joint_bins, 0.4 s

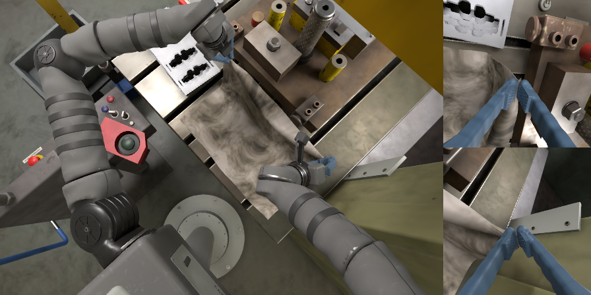R joints 133 -4 -129 113 102 -86 -87, 550 -28 217, 73 -30 -61, 39 -56 74, 1. L joints 109 69 -102 102 -120 95 -85, 564 417 207, 31 0 -95, 95 0 31, 1. Camera 259 110 947, 13 14 -98, 74 -68 0

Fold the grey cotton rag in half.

124 147 132 167 92 144 158 7 129 134 122 138 129 146 123 3
